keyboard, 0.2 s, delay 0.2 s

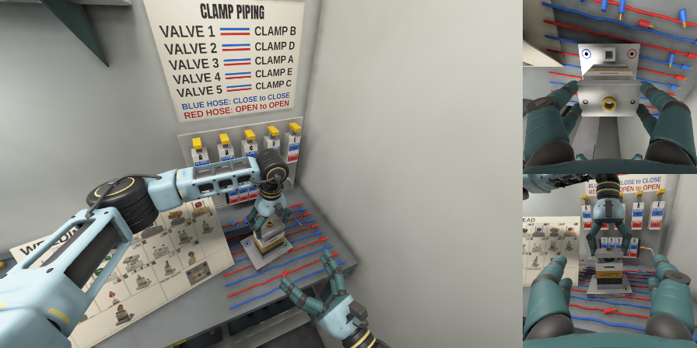R 112 466 204, -51 -7 86, 86 0 51, 112, tips 19 -66 131, 19 66 131, -19 66 131, -19 -66 131. L 24 475 348, 0 100 1, 86 0 52, 77, tips 19 45 131, 19 -48 131, -19 -47 131, -19 46 132. Base. Camera 1477, 0 62 78, 100 0 0

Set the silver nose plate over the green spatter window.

L> f4 x15
